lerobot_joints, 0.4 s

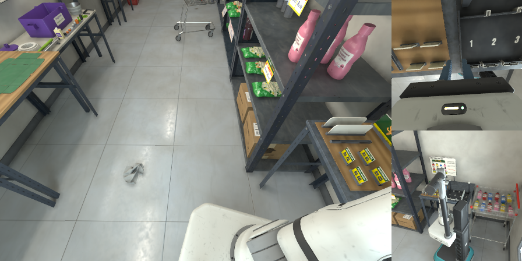R joints 55 28 103 0 49 20, 362 -432 999, 0 0 -100, -97 -26 1, 24. Torso joints 530. Base. Camera -4 170 1554, 59 16 -79, 27 -96 0
{"j1.pos": 55.0, "j2.pos": 28.1, "j3.pos": 102.5, "j4.pos": -0.4, "j5.pos": 49.4, "j6.pos": 20.4, "grip.pos": 22, "t1.pos": 530.0, "forward.pos": 0.0, "left.pos": 0.0, "turn_left.pos": 0.0}

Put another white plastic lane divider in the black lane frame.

{"j1.pos": 43.7, "j2.pos": 34.5, "j3.pos": 90.8, "j4.pos": 0.1, "j5.pos": 54.6, "j6.pos": 31.4, "grip.pos": 22, "t1.pos": 530.0, "forward.pos": 0.0, "left.pos": 0.0, "turn_left.pos": 0.0}
